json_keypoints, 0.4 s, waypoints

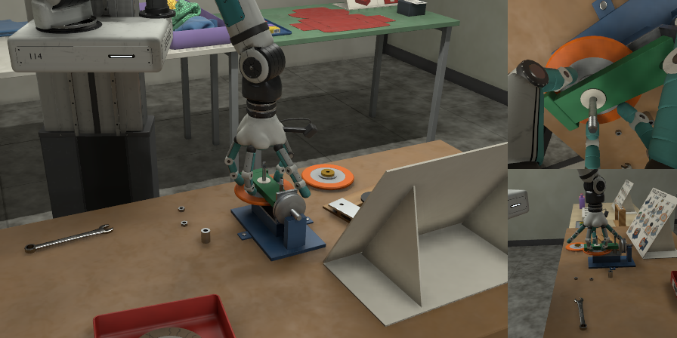R 331 430 84, 0 0 -100, 46 -89 0, 64, tips 0 -40 147, 113 -37 129, 24 32 147, -23 32 146, -113 -37 129. Camera 1439 381 664, -89 3 -45, 3 100 1
{"arm": {"points": [331.1, 430.2, 204.4, 311.4, 467.2, 84.4, 350.1, 392.6, 84.4], "thumb": [0.0, -40.1, 146.9], "index": [113.2, -36.7, 128.9], "middle": [23.8, 32.3, 146.7], "ring": [-23.2, 32.5, 146.5], "little": [-112.9, -37.0, 129.0]}}

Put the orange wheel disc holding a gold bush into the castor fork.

{"arm": {"points": [330.1, 432.3, 242.1, 310.5, 469.2, 122.1, 349.0, 394.9, 122.1], "index": [113.7, -36.8, 128.4], "middle": [24.1, 32.0, 147.0], "ring": [-23.2, 32.7, 146.5], "little": [-112.8, -37.1, 129.3]}}
